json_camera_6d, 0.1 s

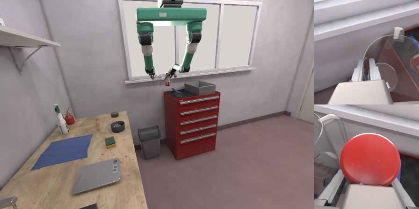R 137 -344 1737, -33 43 84, 87 -21 45, 65. L -54 -341 1713, 8 39 91, 99 -11 -4, 11. Base. Camera 511, -6 -94 -33
{"right": {"position": [0.137, -0.344, 1.737], "rotation": [-0.372, -0.877, 0.303, 0.868, -0.214, 0.447], "gripper": 0.065}, "left": {"position": [-0.054, -0.341, 1.713], "rotation": [-0.088, -0.912, 0.401, 0.993, -0.114, -0.041], "gripper": 0.011}, "base": [0.000, 0.000, 0.000]}

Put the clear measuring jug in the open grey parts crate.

{"right": {"position": [0.138, -0.344, 1.737], "rotation": [-0.372, -0.877, 0.303, 0.869, -0.215, 0.446], "gripper": 0.051}, "left": {"position": [-0.054, -0.341, 1.712], "rotation": [-0.090, -0.912, 0.401, 0.992, -0.117, -0.044], "gripper": 0.000}, "base": [0.042, -0.048, -0.104]}
